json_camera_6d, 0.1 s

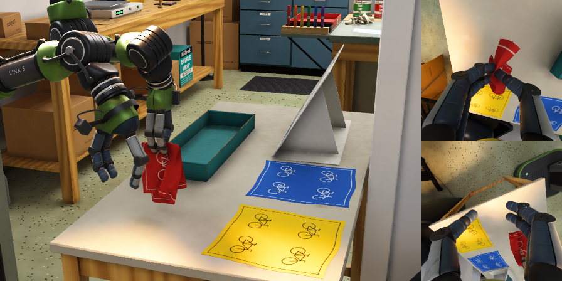R -166 65 1088, 1 94 33, -79 -19 58, 50, tips 0 -34 146, 12 33 147, -12 33 147. L -115 17 1334, -4 98 17, 32 -15 94, 0, tips 0 13 144, 12 -2 145, -12 -1 146. Base. Camera 621, -1 -94 -34
{"right": {"position": [-0.166, 0.065, 1.088], "rotation": [-0.608, 0.274, -0.745, -0.794, -0.193, 0.577], "gripper": 0.050, "thumb": [0.000, -0.034, 0.146], "index": [0.012, 0.033, 0.147], "middle": [-0.012, 0.033, 0.147]}, "left": {"position": [-0.115, 0.017, 1.334], "rotation": [-0.948, -0.093, 0.304, 0.316, -0.151, 0.937], "gripper": 0.000, "thumb": [0.000, 0.013, 0.144], "index": [0.012, -0.002, 0.145], "middle": [-0.012, -0.001, 0.146]}, "base": [0.000, 0.000, 0.000]}

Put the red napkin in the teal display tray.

{"right": {"position": [-0.166, 0.065, 1.087], "rotation": [-0.608, 0.274, -0.745, -0.794, -0.193, 0.577], "gripper": 0.050, "thumb": [0.000, -0.035, 0.145], "index": [0.012, 0.033, 0.146], "middle": [-0.012, 0.033, 0.147]}, "left": {"position": [-0.111, 0.001, 1.357], "rotation": [-0.948, -0.099, 0.303, 0.313, -0.125, 0.941], "gripper": 0.000, "thumb": [0.000, 0.009, 0.142], "index": [0.012, 0.001, 0.144], "middle": [-0.012, 0.002, 0.144]}, "base": [0.000, 0.000, 0.000]}
